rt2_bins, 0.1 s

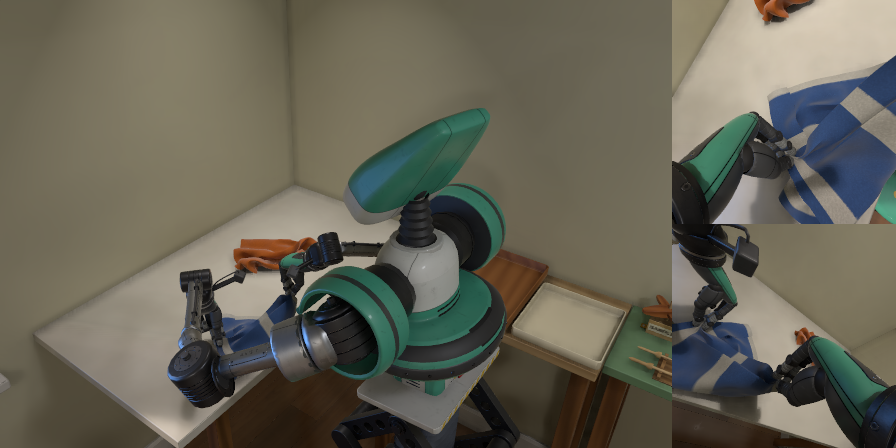R 420 -59 133, 13 -1 -99, 99 -10 13, 0, tips 13 39 123, 24 49 125, 6 43 123, -10 43 56, -22 42 51. L 517 116 34, -36 11 -93, -77 52 37, 0, tips 14 -37 125, 25 -48 125, 5 -48 126, -10 -40 60, -21 -40 55. Base. Camera -424 848 1072, 52 -68 -51, -79 -61 0

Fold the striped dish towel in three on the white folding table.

0 128 128 128 128 128 128 255 128 128 128 128 128 128 128 128 128 128 128 128 128 128 128 127 129 134 124 121 131 255 128 128 128 128 128 128 128 128 128 128 128 128 128 128 128 128 128 128
